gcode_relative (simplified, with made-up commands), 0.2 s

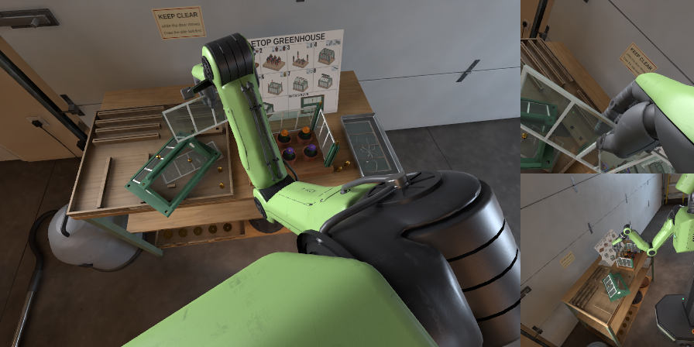R 557 -162 319, 8 -1 -100, 100 -1 8, 0, tips 15 41 124, 24 55 125, 6 55 125, -10 38 58. Base. Camera 107 -35 755, 42 -25 -87, -52 -85 0

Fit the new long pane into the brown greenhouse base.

M100 (base) -20.5 1.0 -6.0
